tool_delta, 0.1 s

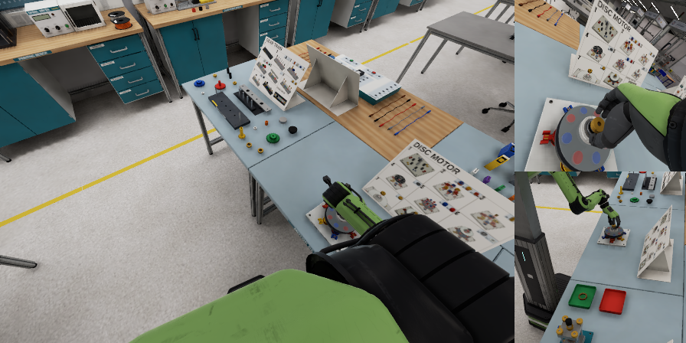R 353 733 301, 3 100 0, 99 -3 10, 40, tips 15 19 125, 23 75 126, 7 74 125, -10 40 66. Base. Head -22 56. Camera 840, 0 83 56, 100 0 0

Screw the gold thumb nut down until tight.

R500500500502501481501t500500500i500500500m500501500r500500500 B500500500 E499500
